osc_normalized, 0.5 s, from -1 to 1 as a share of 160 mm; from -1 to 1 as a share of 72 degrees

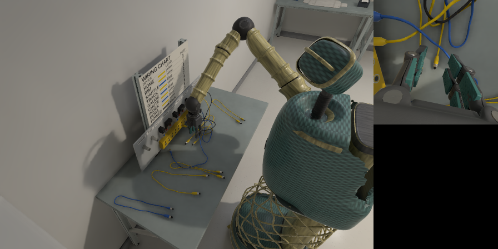R 618 -53 86, -2 -5 -100, -94 34 1, 42. Base. Camera 192 824 1109, 35 -63 -70, -90 -44 -5

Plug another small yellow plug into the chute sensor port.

[-0.007, 0.018, -0.016, -0.005, 0.004, 0.032, 0.26, 0.000, 0.000, 0.000]
